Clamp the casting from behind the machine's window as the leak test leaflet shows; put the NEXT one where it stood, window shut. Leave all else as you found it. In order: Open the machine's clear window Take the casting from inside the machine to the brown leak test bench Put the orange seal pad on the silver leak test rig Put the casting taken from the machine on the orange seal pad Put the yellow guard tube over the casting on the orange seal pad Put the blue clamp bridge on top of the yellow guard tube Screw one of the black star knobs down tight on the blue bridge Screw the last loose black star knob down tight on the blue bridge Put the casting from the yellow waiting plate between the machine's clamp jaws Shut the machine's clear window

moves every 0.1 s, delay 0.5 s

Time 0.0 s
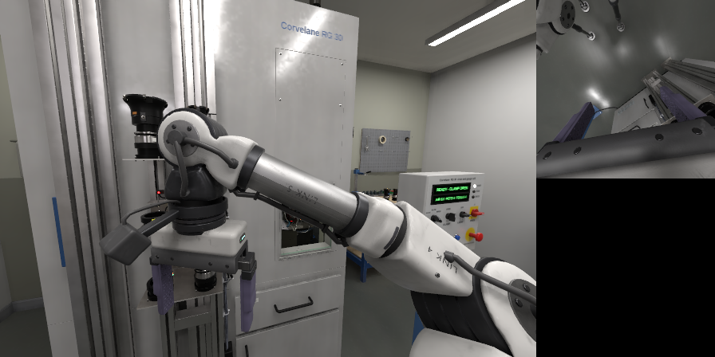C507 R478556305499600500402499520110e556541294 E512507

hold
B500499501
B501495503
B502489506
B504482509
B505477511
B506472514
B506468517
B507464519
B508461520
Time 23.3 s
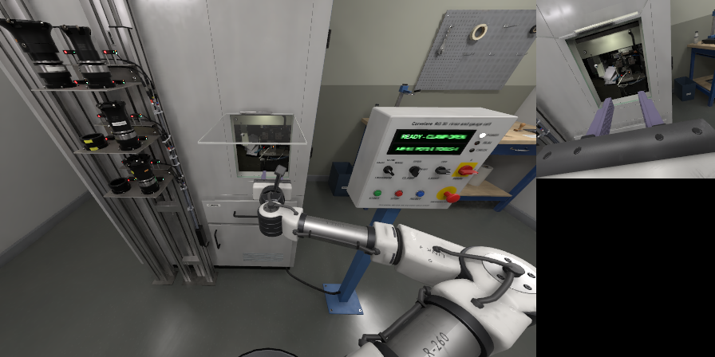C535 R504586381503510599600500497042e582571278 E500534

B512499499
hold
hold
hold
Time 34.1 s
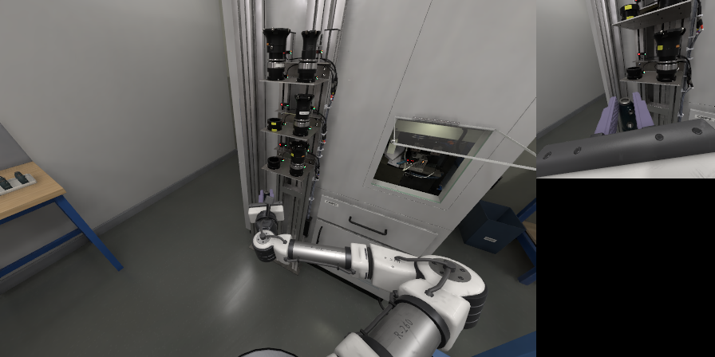C535 R499608382501500600599487499025e581588287 E500534

B505518555
B506520559
B506521563
B506522566
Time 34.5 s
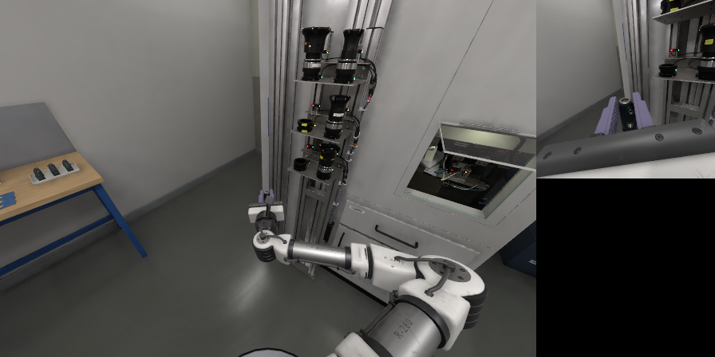C535 R499608382501500600599487499025e582588286 E500534

B506523569
B506524572
B507524575
B507525578
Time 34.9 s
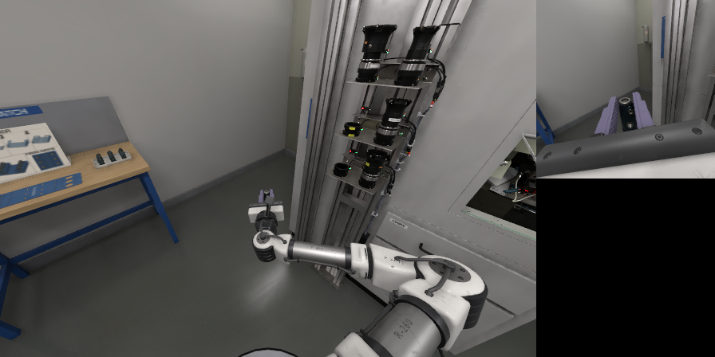C535 R499608382501500600599487499025e583588285 E500534

B507526580
B507528582
B507528584
B508529586
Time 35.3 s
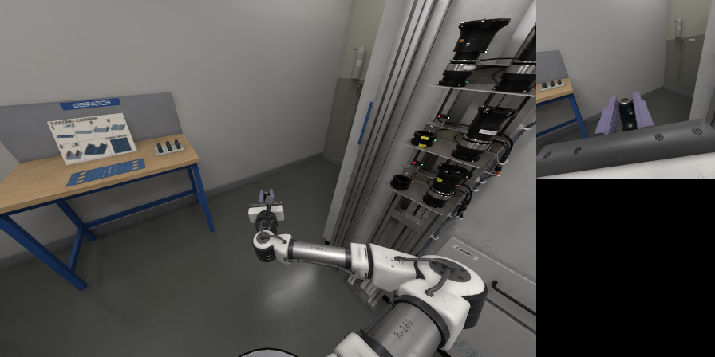C535 R499608382501500600599487499025e583588285 E500534

B508529587
B508529588
B507529589
B507530590
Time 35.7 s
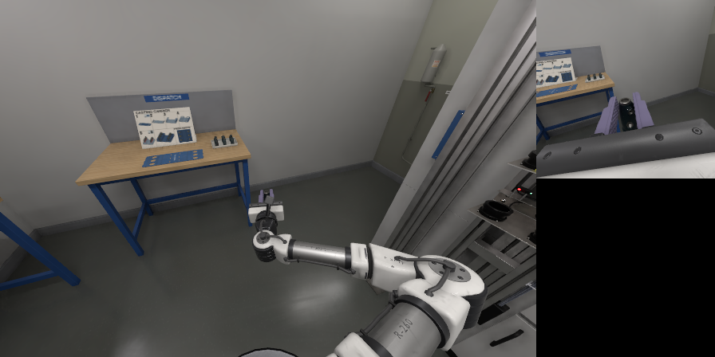C535 R499608382501500600599487499025e584588285 E500534

B507530590
B508530590
B508529589
B508529588
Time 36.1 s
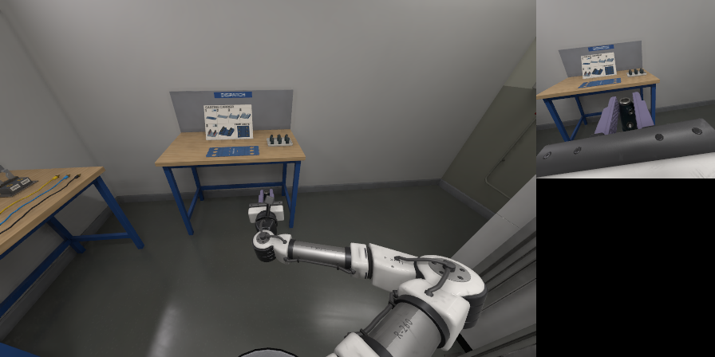C535 R499608382501500600599487499025e584588284 E500535

B507529588
B507529587
B507528586
B508528583
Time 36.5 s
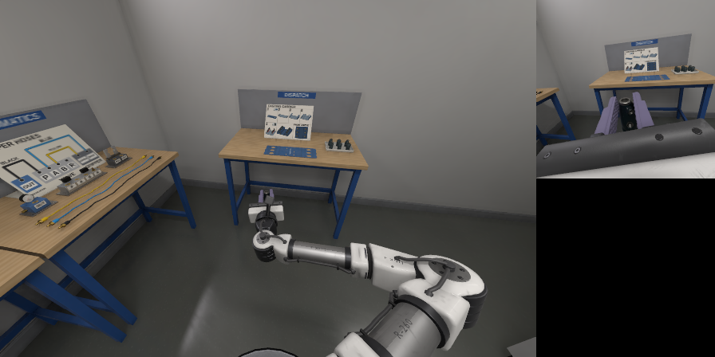C535 R499608382501500600599487499025e584588284 E500535

B507527582
B507526579
B507525577
B507525574
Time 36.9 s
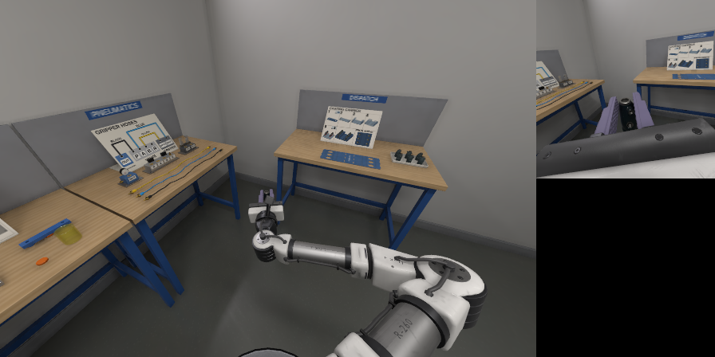C535 R499608382501500600599487499025e584588285 E500535

B506524572
B506523569
B506521565
B506520561
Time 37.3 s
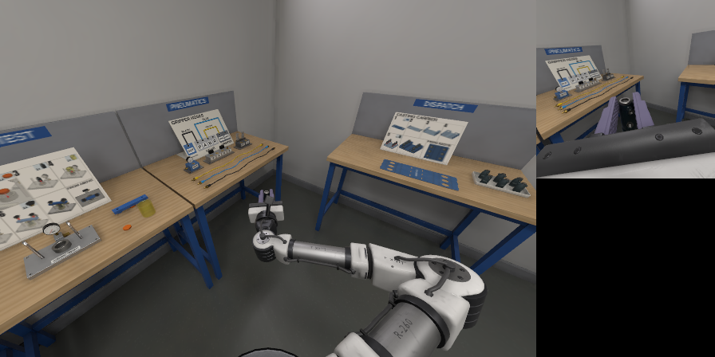C535 R499608382501500600599486499025e583588285 E500535

B506519558
B505518554
B505516550
B504515546
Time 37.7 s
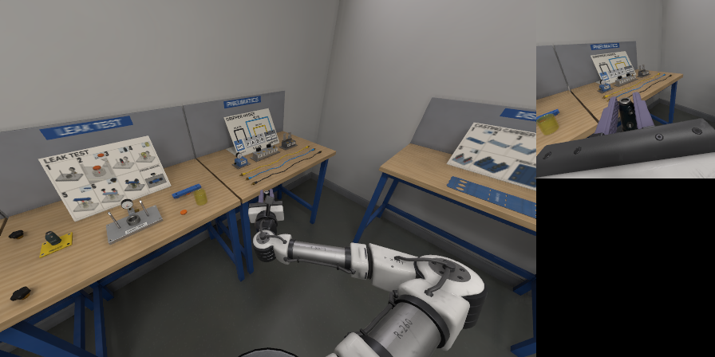C535 R499608382501500600599486499025e583588285 E500534

B504513542
B504512537
B504511532
B503509527
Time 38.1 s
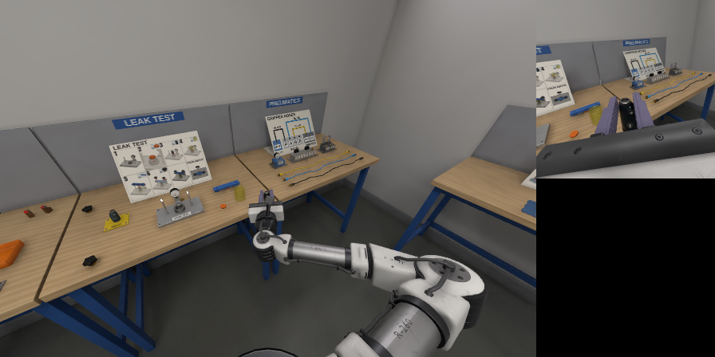C535 R499608382501500600599486499025e582588286 E500535

B502507522
B502506518
B501504513
B501503508
